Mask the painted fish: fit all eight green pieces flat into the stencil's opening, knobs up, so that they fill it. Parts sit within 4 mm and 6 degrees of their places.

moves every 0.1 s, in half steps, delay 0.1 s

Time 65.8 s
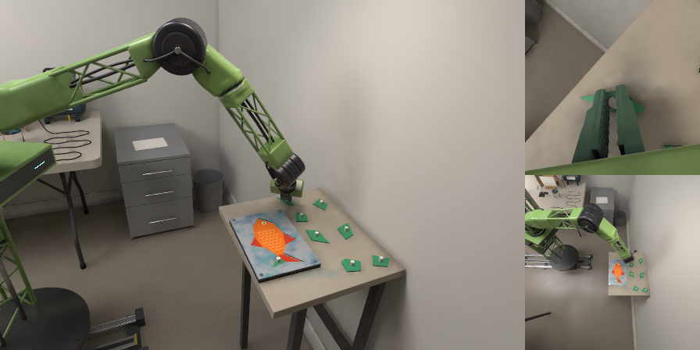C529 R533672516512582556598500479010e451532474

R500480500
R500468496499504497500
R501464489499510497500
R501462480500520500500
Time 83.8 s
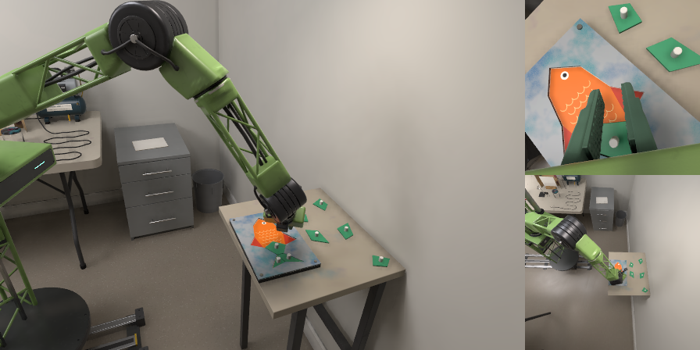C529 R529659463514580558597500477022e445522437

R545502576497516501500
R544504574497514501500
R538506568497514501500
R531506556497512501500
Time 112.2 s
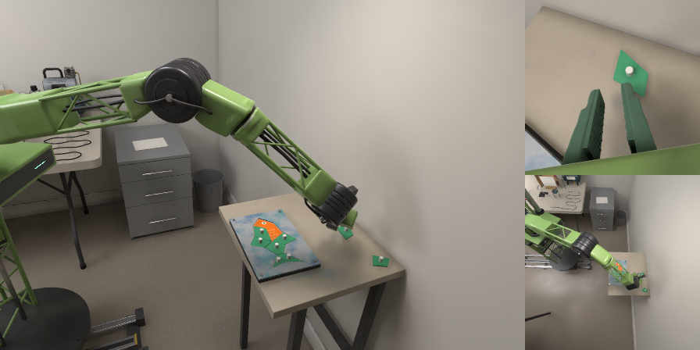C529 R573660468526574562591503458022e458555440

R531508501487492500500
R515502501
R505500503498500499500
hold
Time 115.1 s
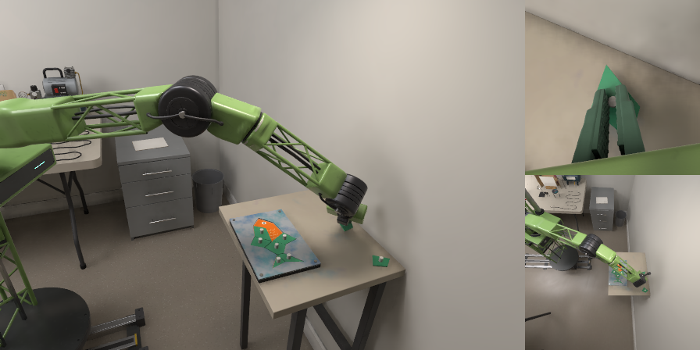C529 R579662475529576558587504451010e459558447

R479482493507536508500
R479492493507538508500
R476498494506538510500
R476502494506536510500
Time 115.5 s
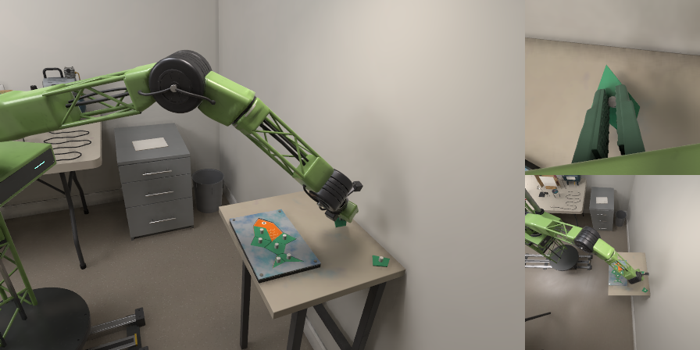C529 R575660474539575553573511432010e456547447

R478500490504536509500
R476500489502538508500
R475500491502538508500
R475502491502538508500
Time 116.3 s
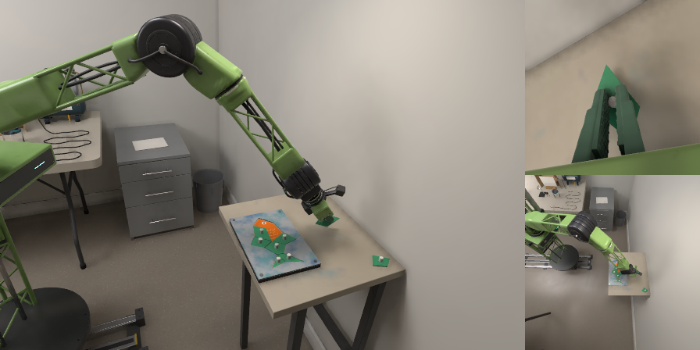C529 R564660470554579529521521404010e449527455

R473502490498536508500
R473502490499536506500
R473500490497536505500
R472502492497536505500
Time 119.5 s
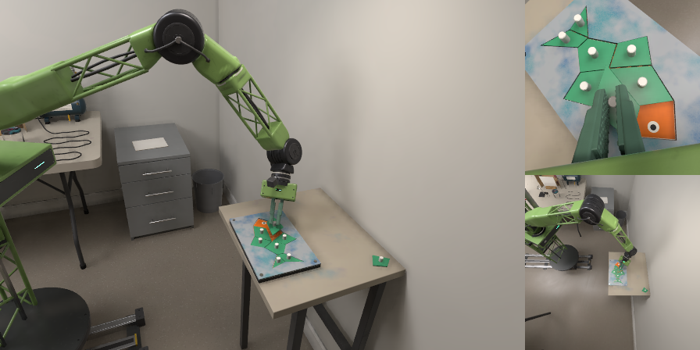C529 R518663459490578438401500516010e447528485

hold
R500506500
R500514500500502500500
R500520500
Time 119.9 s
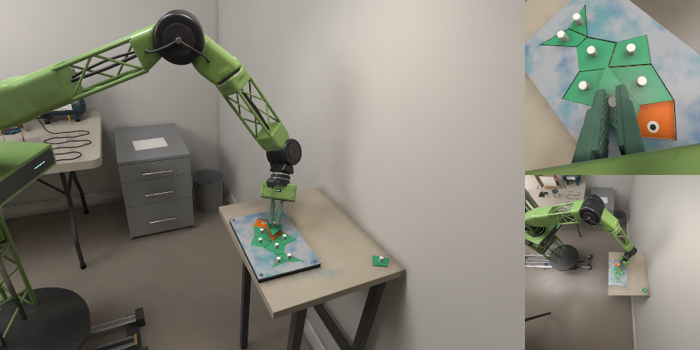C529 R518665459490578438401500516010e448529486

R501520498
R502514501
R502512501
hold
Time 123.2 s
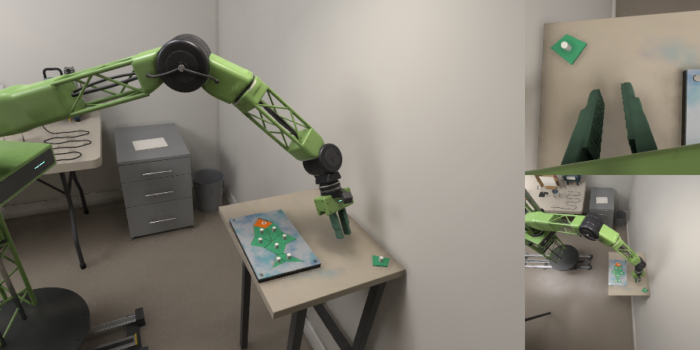C529 R575659444537584460424502435022e456544465

R572506484491468491500
R565508485490470493500
R553508490492474494500
R540506492494480494500
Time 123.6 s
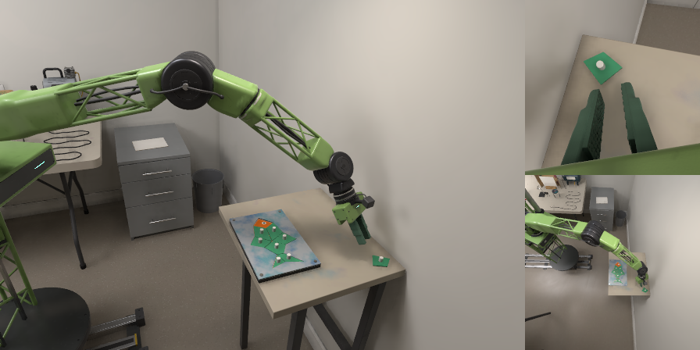C529 R588660441548580464439501421022e458552462

R524504497496488495500
hold
R502500501
hold
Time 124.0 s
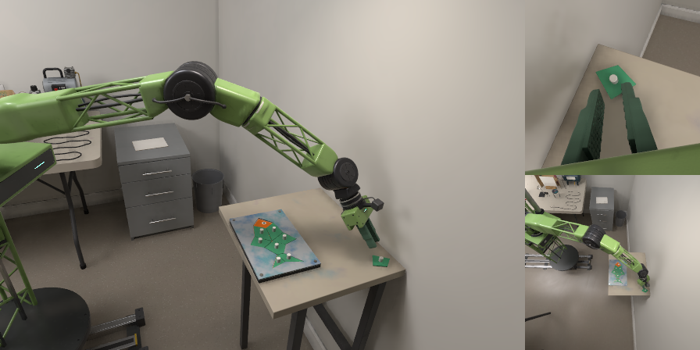C529 R594661440553578466447500415022e459556461

hold
R510514494
R521528486
R526540482
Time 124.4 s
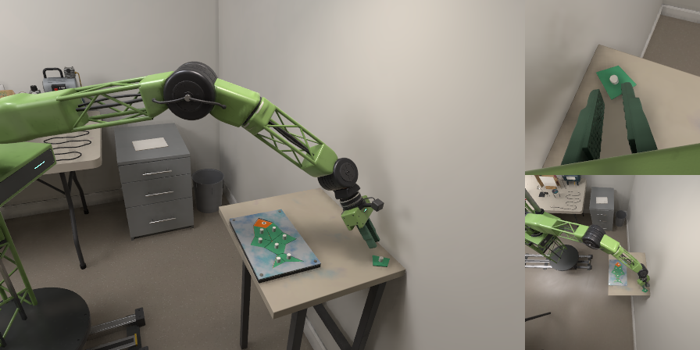C529 R595663439554578466447500415022e460561460

R526538482
R522530485
R517526489
R512514495
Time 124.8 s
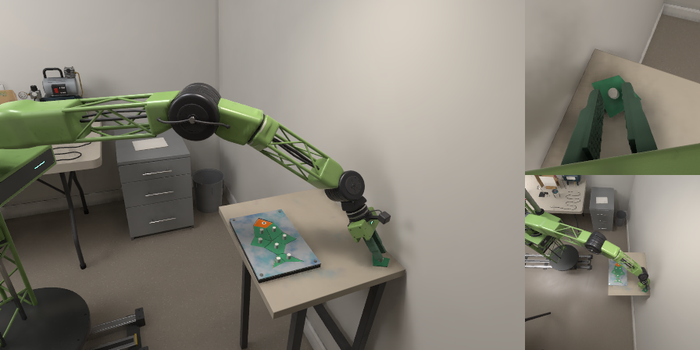C529 R600671436553578466447500415022e462573458

R508508498
hold
hold
hold
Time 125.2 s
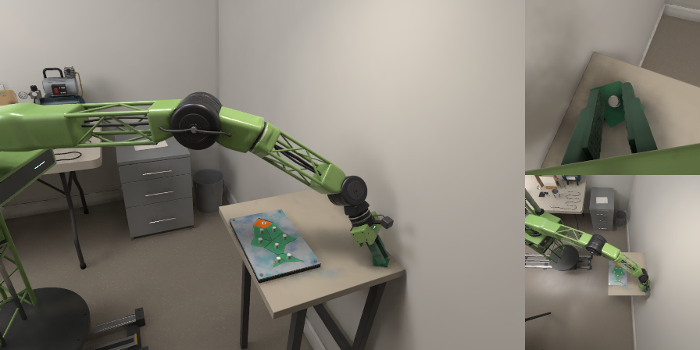C529 R602672435554577466447500415022e463575458

R500502500500500500478
hold
hold
hold
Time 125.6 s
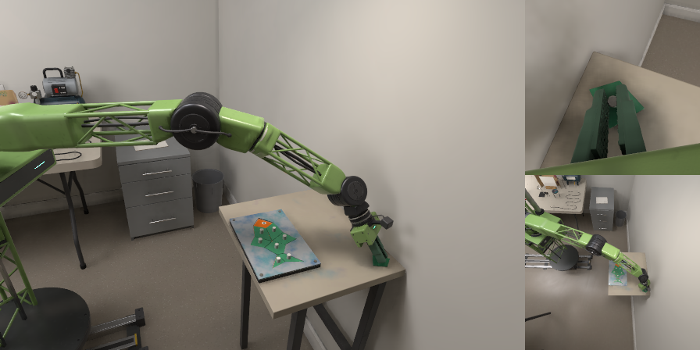C529 R602672435554577466447500415010e463575458

hold
hold
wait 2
R500488500
R497478501
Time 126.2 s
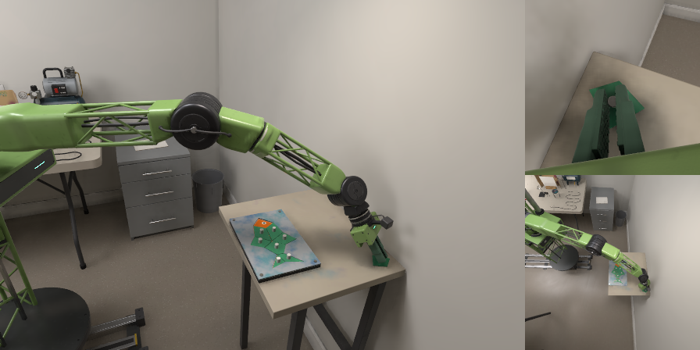C529 R602672435554578466447500415010e463574458

R486468506500502500500
R471466512499504502500
R451462519498506504500
R430470524497510505500
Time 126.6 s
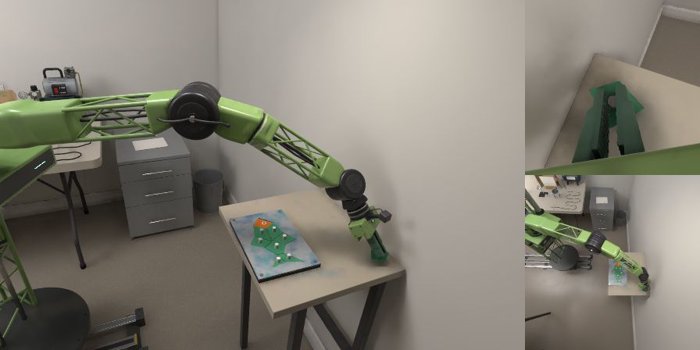C529 R598665437553577465445500416010e460562460

R410478531496512507500
R400486537496512507500
R395494539494510506500
R396500537495510504500
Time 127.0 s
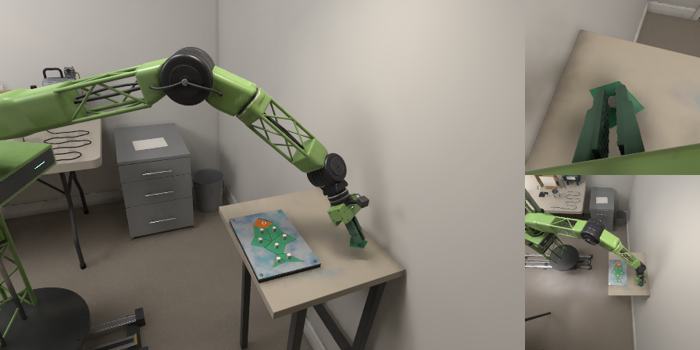C529 R579661444548578460439496421010e454541467

R395502539496508503500
R395500539497508501500
R397500540
R397502540500504500500
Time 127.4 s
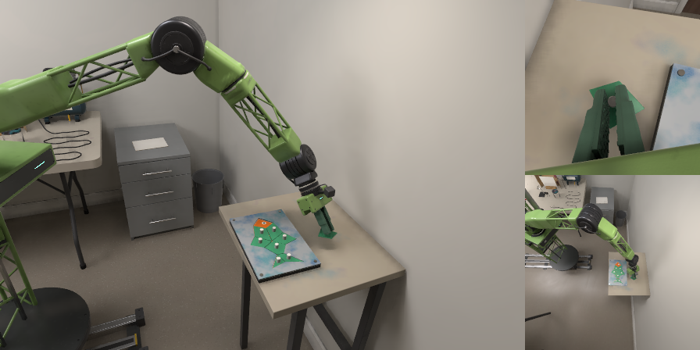C529 R556661452545577455435494424010e448526475

R397502540501504498500
R397502540
R397506540503502499500
R400508539504502497500
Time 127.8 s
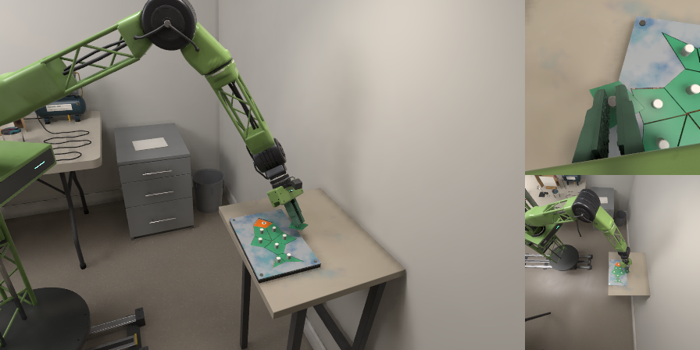C529 R535661461546577455434495425010e441515482

R408510537505500498500
R419510532505500498500
R442510523504500500500
R462506516
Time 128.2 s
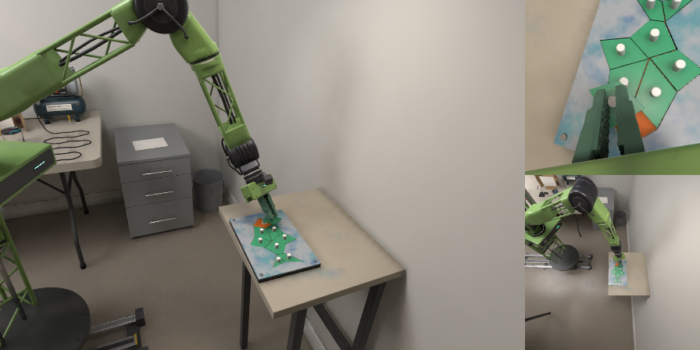C529 R516663468548577458434500425010e437509487

R483504507502500501500
hold
hold
hold
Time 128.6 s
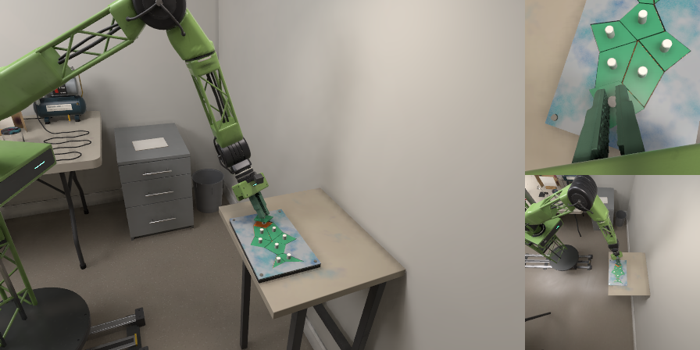C529 R513663470547578459434500425010e437508487

hold
R500508500
R500514500
R500520500500502500500
R498518499
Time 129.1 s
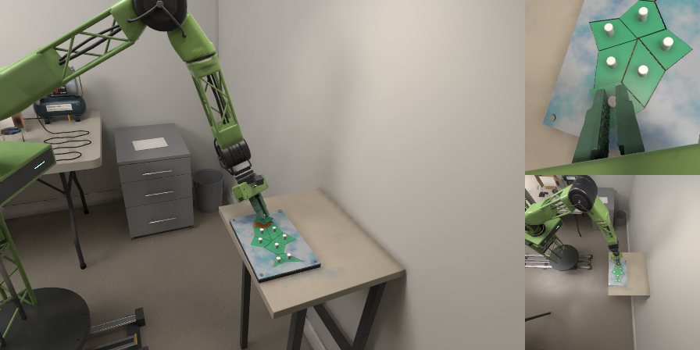C529 R513665470547578459434500425010e437510487

R500516500
R500512500
R500508500
hold
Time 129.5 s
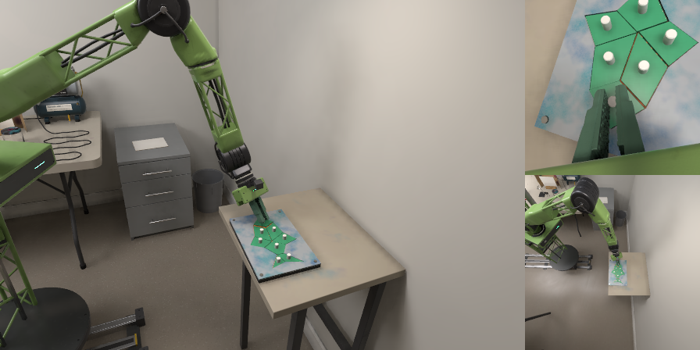C529 R513669470547578458433500426010e439513488

R501502498
hold
R500502500
hold
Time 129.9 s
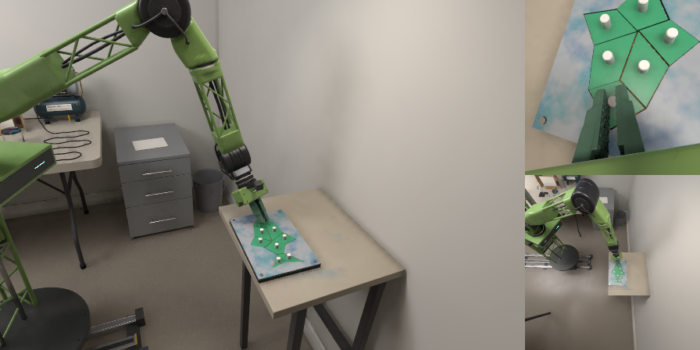C529 R513669470547578458433500426010e439513488

hold
hold
R500500500500500500514
R500500500500500500512
hold
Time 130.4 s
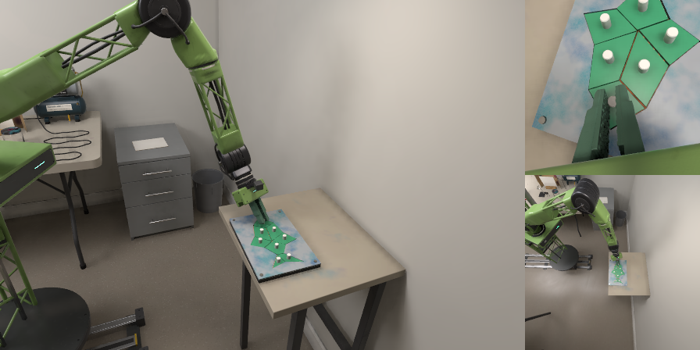C529 R513669470547578458433500425013e439513488

hold
R501494498
R501478498501500498500
R499454493500500496514
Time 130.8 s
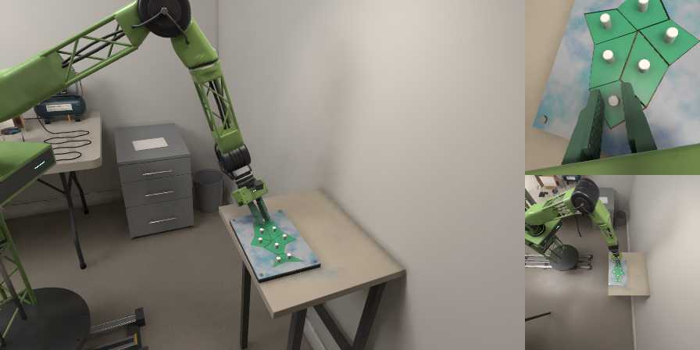C529 R513668470547578458433500426022e438511488

R499432486
R501416473501500498529
R501408460
R501410453500500500516
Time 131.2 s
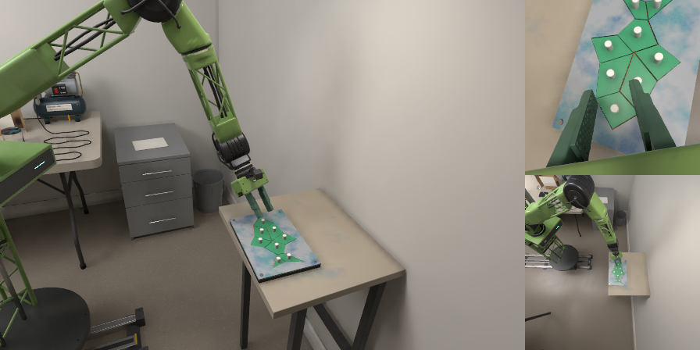C529 R513653465549577459433502425052e431498482

R501414451
R501428451499500502500
R501444453
R501464460499500502500
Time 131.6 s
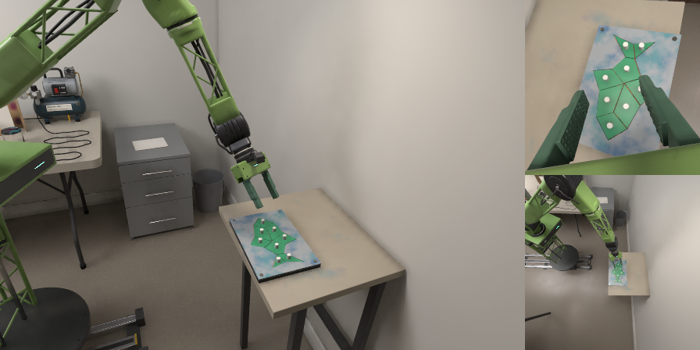C529 R513636455548577459434502425062e423487474

R502478471498500504500
R502490483
hold
hold
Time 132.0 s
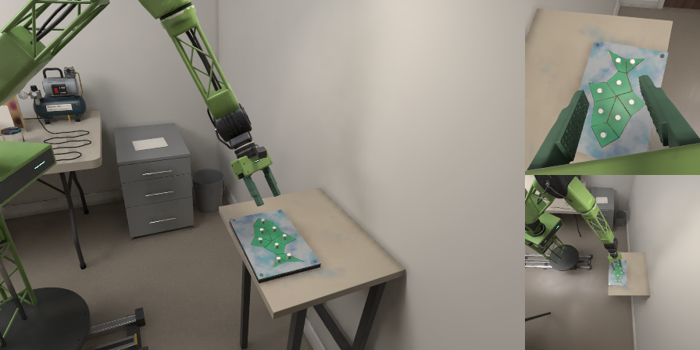C529 R513632449547578458434500425062e422485471

hold
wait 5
R498500499
hold
hold
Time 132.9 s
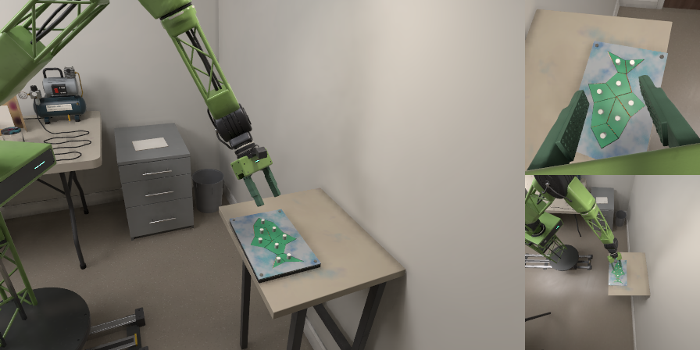C529 R513632450547578458433500425062e422485471

hold
hold
hold
hold
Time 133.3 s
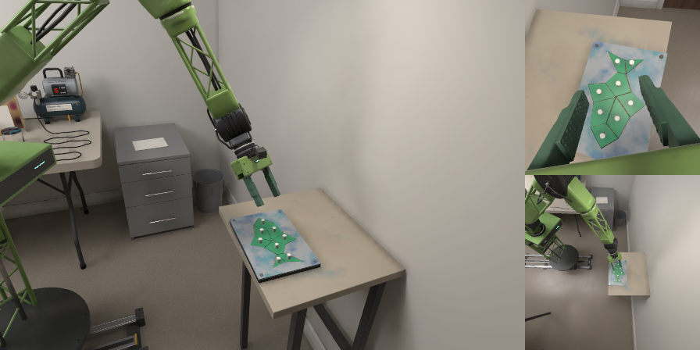C529 R513632449547577458433500425062e422485471

hold
hold
hold
hold
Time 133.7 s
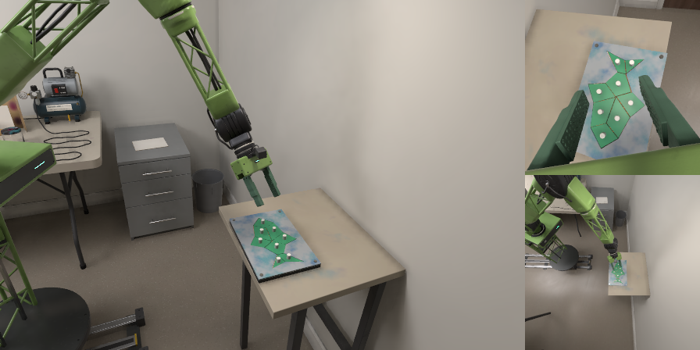C529 R513632449547578458433500425062e422485471

done
